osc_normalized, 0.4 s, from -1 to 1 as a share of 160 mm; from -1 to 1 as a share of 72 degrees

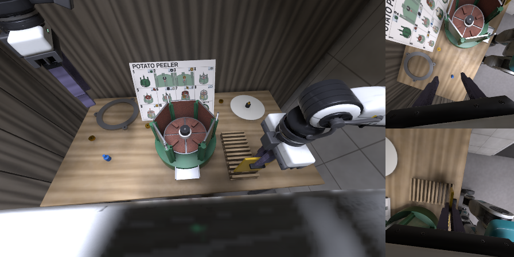R 279 -228 190, 0 0 -100, -100 -2 0, 7. L 451 293 345, 0 0 -100, -86 -51 0, 70. Base. Head -3 56. Camera 141 -4 600, 56 -3 -83, -5 -100 0

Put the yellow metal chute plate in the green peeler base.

[0.082, 0.207, 0.391, 0.000, 0.000, 0.000, 1.00, 0.000, 0.000, 0.000, 0.000, 0.000, 0.000, -0.09, 0.000, 0.000, 0.000, 0.000, 0.000]
